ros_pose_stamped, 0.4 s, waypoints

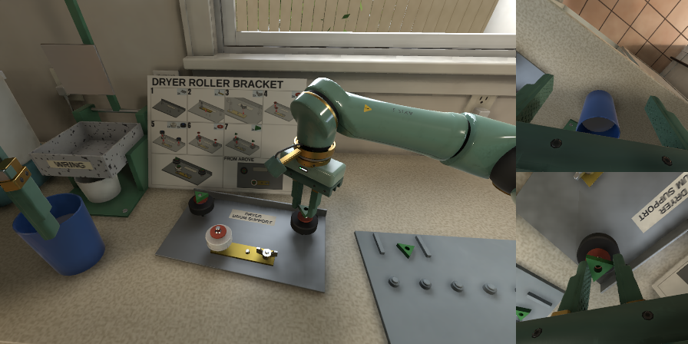R 483 -229 983, 0 0 -100, 88 48 0, 27. L 417 201 1125, 0 0 -100, 0 100 0, 110. Base. Head -18 36. Camera 173 -27 1331, 77 -25 -59, -31 -95 0
right_pose: {position: {x: 0.4829, y: -0.2293, z: 0.9827}, orientation: {x: -0.509, y: -0.861, z: -0.001, w: 0.000}}
right_gripper: {position: 0.0275}
left_pose: {position: {x: 0.4167, y: 0.2014, z: 1.1252}, orientation: {x: 0.000, y: -1.000, z: 0.000, w: 0.000}}
left_gripper: {position: 0.1100}
base: {forward: 0.0000, left: 0.0000, turn_left: 0.000}
head: {pan: -0.315, tilt: 0.629}

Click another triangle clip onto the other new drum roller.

right_pose: {position: {x: 0.4826, y: -0.2292, z: 0.9788}, orientation: {x: -0.510, y: -0.860, z: -0.001, w: 0.000}}
right_gripper: {position: 0.0000}
left_pose: {position: {x: 0.4166, y: 0.2012, z: 1.1253}, orientation: {x: 0.000, y: -1.000, z: 0.000, w: 0.000}}
